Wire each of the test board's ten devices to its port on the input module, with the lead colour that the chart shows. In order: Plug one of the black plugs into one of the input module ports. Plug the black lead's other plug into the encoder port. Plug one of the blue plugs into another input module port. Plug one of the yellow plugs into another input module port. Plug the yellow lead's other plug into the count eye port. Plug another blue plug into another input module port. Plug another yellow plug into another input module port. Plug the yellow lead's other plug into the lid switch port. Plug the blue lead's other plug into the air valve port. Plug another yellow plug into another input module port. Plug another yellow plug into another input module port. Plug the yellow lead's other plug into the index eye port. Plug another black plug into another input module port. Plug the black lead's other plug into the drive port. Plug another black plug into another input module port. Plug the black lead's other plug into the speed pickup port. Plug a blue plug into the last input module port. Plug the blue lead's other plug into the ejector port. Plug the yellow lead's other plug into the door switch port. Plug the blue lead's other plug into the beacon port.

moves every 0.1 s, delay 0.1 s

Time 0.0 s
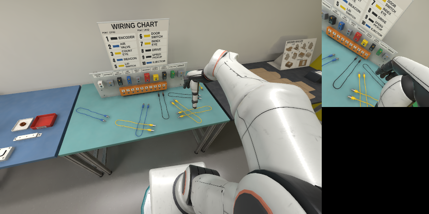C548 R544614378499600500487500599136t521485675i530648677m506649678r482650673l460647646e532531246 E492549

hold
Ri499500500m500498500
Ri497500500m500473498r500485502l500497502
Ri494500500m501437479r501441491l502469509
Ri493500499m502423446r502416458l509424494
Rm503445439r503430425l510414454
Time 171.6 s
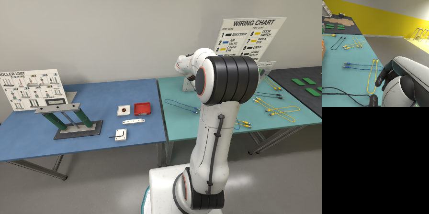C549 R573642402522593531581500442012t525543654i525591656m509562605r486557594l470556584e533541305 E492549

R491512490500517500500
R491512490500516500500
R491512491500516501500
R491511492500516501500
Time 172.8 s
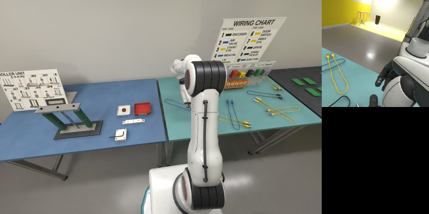C549 R562657390538592508518501402012t525543654i525591656m509562605r486557594l470556584e532554324 E492549

R498517500500516501500
R501518504500516501500
R504518506500516501500
R505519507500516501500
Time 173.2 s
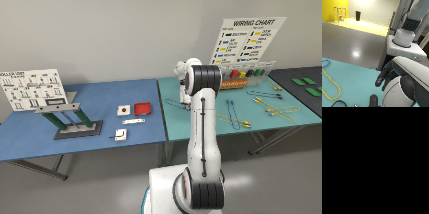C549 R561665391539592497492500400012t525543654i525591656m509562605r486557594l470556584e535563333 E492549

R505519507501516501500
R504519508501516501500
R505521509501515500500
R506524510501514500500
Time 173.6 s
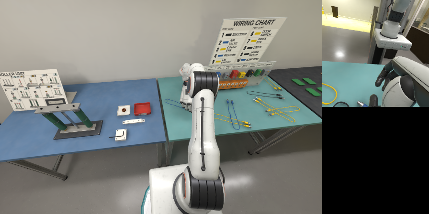C549 R563673393537592488470500405012t525543654i525591656m509562605r486557594l470556584e539571339 E492549

R506522510501508501500
R505517508
R503509504
hold
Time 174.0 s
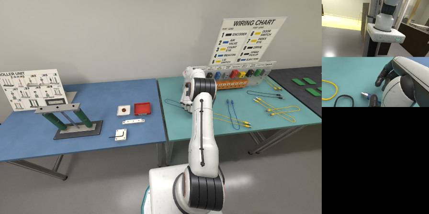C549 R564682397535592484460499408012t525543654i525591656m509562605r486557594l470556584e542583345 E492549

hold
hold
hold
hold
R500500499
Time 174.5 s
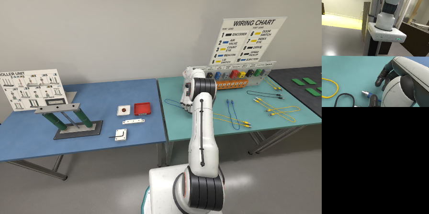C549 R565682397535593486461500408012t525543654i525591656m509562605r486557594l470556584e542583345 E492549

R499500499
hold
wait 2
R501500499
R502501499500501499500
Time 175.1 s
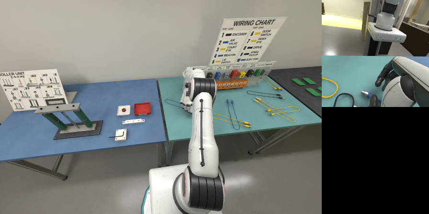C549 R564682397535593486461500408012t525543654i525591656m509562605r486557594l470556584e542583345 E492549

R503502499
R504503500
R503503500
R502504499
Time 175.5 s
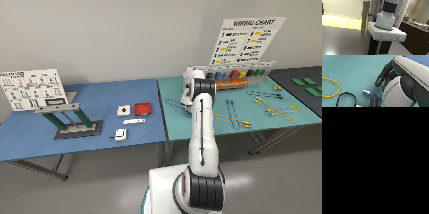C549 R566684398535592485460500408012t525543654i525591656m509562605r486557594l470556584e543584346 E492549

R501504498501501500500
R499503496
R498502495
R497501495
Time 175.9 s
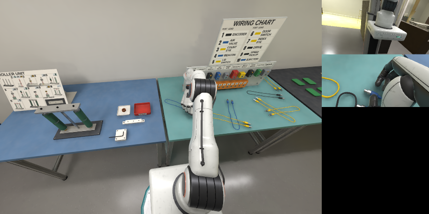C549 R566686396535592485459501409012t525543654i525591656m509562605r486557594l470556584e543584345 E492549

R497500495500501500500
R497500494
R498501494500502500500
R498501494
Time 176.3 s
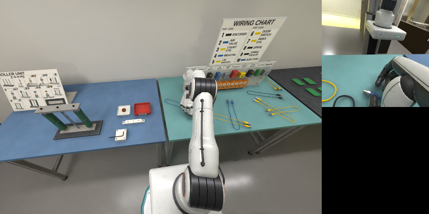C549 R565686395535592485457501410012t525543654i525591656m509562605r486557594l470556584e543582345 E492549

R499500495500502501500
R499500496
R500500497500500500500
hold
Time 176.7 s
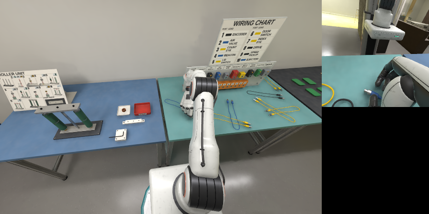C549 R564687393535592484456501410012t525543654i525591656m509562605r486557594l470556584e543581344 E492549

hold
hold
R500500499500501500500
R500500500500502500500
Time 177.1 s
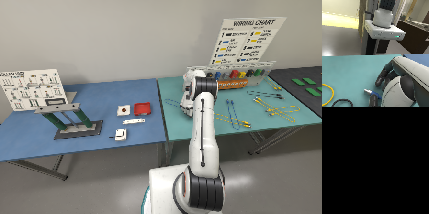C549 R564687393535592484456501410012t525543654i525591656m509562605r486557594l470556584e543581344 E492549

R500500500500504501500
R500500500500505501500
R500501500500504500500
R499502500
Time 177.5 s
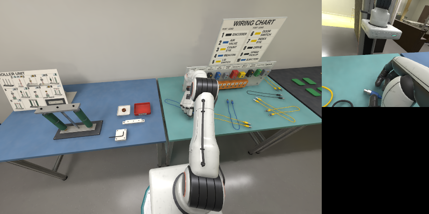C549 R564687393533593482450501413012t525543654i525591656m509562605r486557594l470556584e544583345 E492549

R500502499
R500502499
R500502499
R500502499t499499501
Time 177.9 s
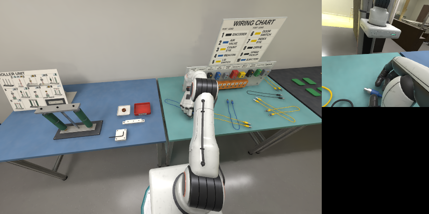C549 R564688394533592482450501413012t525543654i525591656m509562605r486557594l470556584e544583345 E492549

R500499499i500499501
hold
hold
hold
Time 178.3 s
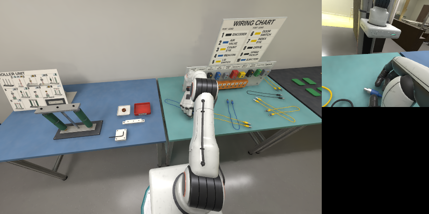C549 R564688394533593482450501413012t524543655i525590657m509562605r486557594l470556584e544583345 E492549

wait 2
Rt500503500i500496500
Rt500505500i501495500
Ri501495500
Rt500503500i501495500
Rt500502500i500495500
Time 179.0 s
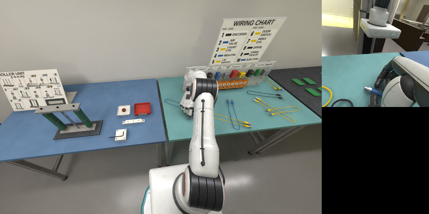C549 R564688394533592482450501413005t525547655i526585657m509562605r486557594l470556584e544583345 E492549

R500500498t500502500i500495500
Rt499503500i500495500
R500500499t500500499i500499499
Rt500502498i500498498m500500497r500500497l500500498
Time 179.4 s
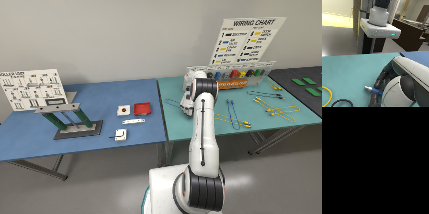C549 R564688393533592482450501413001t524549655i526581657m509562605r486557594l470556584e544583345 E492549

Ri501497498m500499495r500500496l501500496
Rr500500496
R500500499t500502500i500498500m500500495r500500496l501501496
Rr500501496
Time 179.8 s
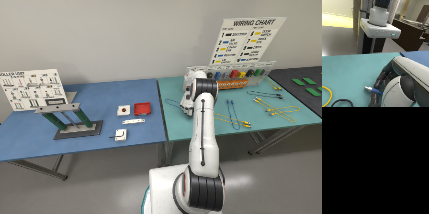C549 R564689393533592482450501413000t525549654i526580656m509561600r486557590l470556581e544583345 E492549

Rm500501497l500501498
Rr499501498
hold
Ri500498499m500500499l500500499
Rm500501498r500501498l500500498
Rt501504499i501496498m500501497r500501497
R500497499m500501497r500501497l500501498
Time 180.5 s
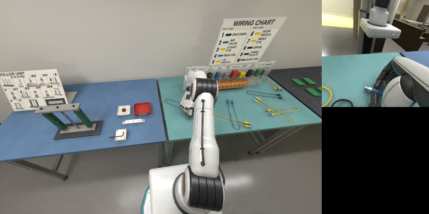C549 R564688393533592482450501413001t525549654i526580656m509563595r486559585l469557577e544583345 E492549

R501490498500498500500m500500497l500501498
R502483496500496500500t500503499i500497499r500501498
R502480493500490500500t500502500i500498500m500500501r500501500l501500500
R501480490500485500500m500500503r500500502l501499502
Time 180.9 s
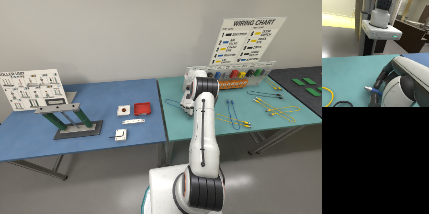C549 R564684392534593484455501411001t525549654i526580657m509563592r486560582l469558575e543578342 E492549

R501479488499483500500i500497499
R502479488499483500500t501503499i501496498
R505481490500483500500t501504499
R508483492500483499500i501496498m500500499r500500499l500500499
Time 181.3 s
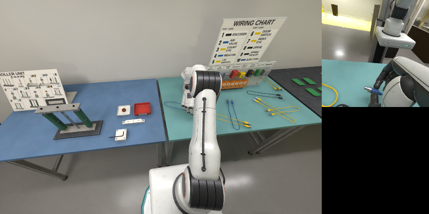C549 R566675389536593493479501402001t525549655i526580657m509563595r486559585l470557577e539566335 E492549

R512487494500484499500t500505498m500500498r500500498
R516492496501484500500i500495498r500501498l500501498
R518494497501483501500t500504498m500500498r500501498
R519494498501483500500i501495498
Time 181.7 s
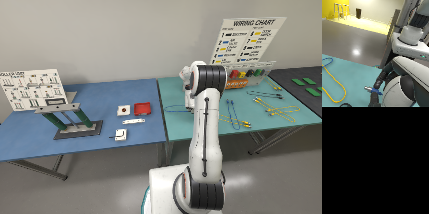C549 R572671387536593505505503400000t524550655i526580657m510563593r486560583l469558575e538558328 E492549

R519493499502484500500
R519493499502484501500
R520494498502483501500
R521495497502483500500
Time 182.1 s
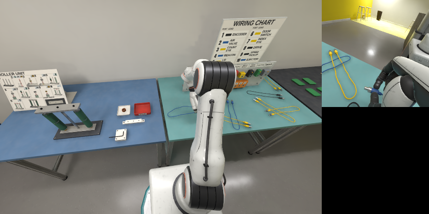C549 R579668388533593515527505404001t524549655i526580657m510563592r486560582l469558575e539553322 E492549

R520494498502483500500
R520494499502484500500
R520494498502484501500
R521494498502483501500
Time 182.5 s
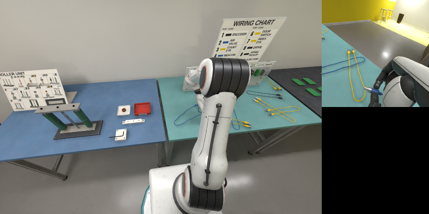C549 R589666388525593526554509416001t524549655i526580657m510563592r486560582l469558575e541545312 E492549

R521493498503483500500
R520493498503484500500
R519493497502484500500
R519495499502483501500
